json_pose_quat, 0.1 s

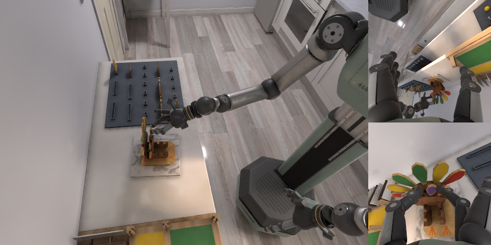R 706 -442 170, 85 -30 -43, -47 -80 -37, 26, tips 0 -23 145, 23 103 129, 0 21 147, -23 103 129. L 504 84 184, 10 -41 -91, 97 24 0, 126, tips 0 76 145, 23 -74 147, 0 -74 147, -23 -74 147. Base. Camera 909 57 954, -34 -48 -81, -85 53 4
{"right": {"position": [0.706, -0.442, 0.170], "rotation": [0.020, -0.786, 0.315, -0.532], "gripper": 0.026, "thumb": [0.000, -0.023, 0.145], "index": [0.023, 0.103, 0.129], "middle": [0.000, 0.021, 0.147], "ring": [-0.023, 0.103, 0.129]}, "left": {"position": [0.504, 0.084, 0.184], "rotation": [0.171, 0.601, 0.769, -0.135], "gripper": 0.126, "thumb": [0.000, 0.076, 0.145], "index": [0.023, -0.074, 0.147], "middle": [0.000, -0.074, 0.147], "ring": [-0.023, -0.074, 0.147]}, "base": [0.000, 0.000, 0.000]}

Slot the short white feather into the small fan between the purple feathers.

{"right": {"position": [0.672, -0.440, 0.182], "rotation": [0.011, -0.792, 0.307, -0.528], "gripper": 0.027, "thumb": [0.000, -0.022, 0.145]}}
